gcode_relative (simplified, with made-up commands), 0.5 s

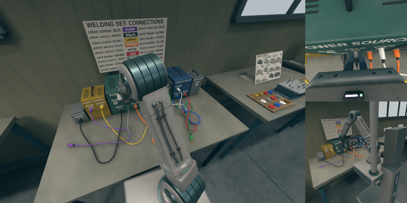R 631 136 134, 51 3 -86, 5 -100 0, 14. Base. Camera 2 126 681, 71 -21 -67, -29 -96 0

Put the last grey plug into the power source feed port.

G91 G1 X7.7 Y0.1 Z-0.4 A-0.1 B-0.1 C0.0 S0.0
